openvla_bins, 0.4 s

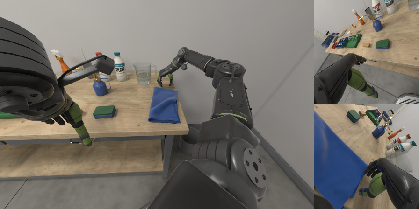R 51 -136 724, -1 70 71, -100 2 -3, 45, tips 12 7 124, 21 67 125, 4 67 126, -13 68 121, -27 70 109. L -211 65 284, 0 78 63, 73 43 -53, 96, tips 15 12 123, 21 -106 124, 4 -106 125, -13 -107 122, -28 -104 102. Head -47 39. Camera 394, 0 -78 -63

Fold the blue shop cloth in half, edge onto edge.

131 131 129 125 126 130 129 128 128 128 128 128 128 128 128 128 128 128 128 128 128 128 128 128 128 128 128 128 255 128 128 128 128 128 128 128 128 128 128 128 128 128 128 128 128 128
